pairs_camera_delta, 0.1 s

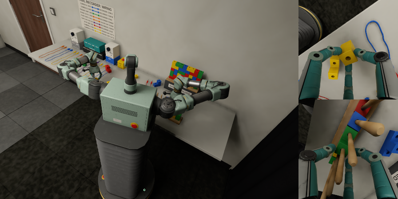R 193 43 1353, -10 71 69, 53 -55 65, 35, tips 0 -40 148, 16 10 148, -15 10 148. L -495 -190 1557, -10 72 69, -83 -44 34, 33, tips 0 23 145, 23 -12 146, -22 -12 146. Base. Camera 1069, 10 -72 -69

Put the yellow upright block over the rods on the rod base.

R: position x=+6 y=-44 z=-43 rotation rx=-0.1 ry=+0.0 rz=+0.0 grip=+32 thumb thumb_x=+0 thumb_y=-13 thumb_z=-1 index index_x=+20 index_y=+11 index_z=-1 middle middle_x=-20 middle_y=+11 middle_z=-1 | L: position x=+41 y=-16 z=-38 rotation rx=-1.7 ry=+11.9 rz=+11.3 grip=-14 thumb thumb_x=+0 thumb_y=-7 thumb_z=-3 index index_x=-13 index_y=+6 index_z=-5 middle middle_x=+13 middle_y=+5 middle_z=-5 | base forward=+0 left=+0 turn_left=+0.0
